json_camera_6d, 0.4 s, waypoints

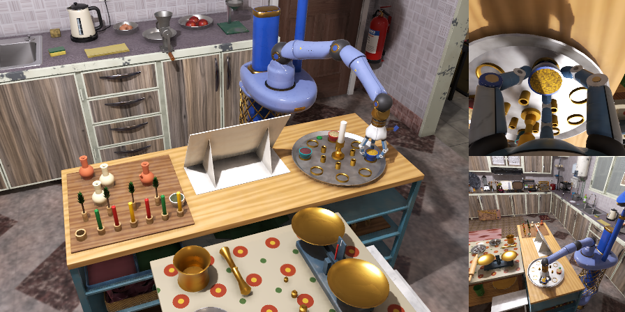R 603 -14 1941, 0 81 59, -28 57 -78, 51, tips 0 -36 145, 29 17 146, -28 16 146. Base. Camera 1176, 0 -81 -59
{"arm": {"position": [0.603, -0.014, 1.941], "rotation": [0.961, 0.162, -0.223, -0.276, 0.565, -0.778], "gripper": 0.051, "thumb": [0.000, -0.036, 0.145], "index": [0.029, 0.017, 0.146], "middle": [-0.028, 0.016, 0.146]}, "base": [0.000, 0.000, 0.000]}

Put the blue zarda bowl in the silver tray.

{"arm": {"position": [0.603, -0.018, 1.938], "rotation": [0.961, 0.162, -0.223, -0.276, 0.565, -0.778], "gripper": 0.036, "thumb": [-0.001, -0.025, 0.142], "index": [0.017, 0.010, 0.142], "middle": [-0.016, 0.008, 0.142]}, "base": [0.000, 0.000, 0.000]}
